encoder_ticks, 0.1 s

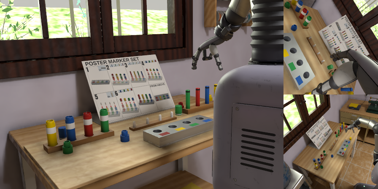R joints 169 14 -58 95 42 -54 -79, 374 -480 246, 0 0 -100, 100 0 0, 81, tips 13 -11 103, 20 89 104, 5 89 105, -9 34 56. Torso joints 695. Base. Camera -45 429 365, 61 -77 -21, -79 -61 -4
3975,2204,1390,3128,2521,1429,1145,81,13,-11,103,20,89,104,5,89,105,-9,34,56,695,0,0,2048

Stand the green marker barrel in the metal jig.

3975,2204,1390,3128,2521,1429,1145,81,13,-10,103,20,89,104,5,89,105,-9,34,56,695,0,0,2049
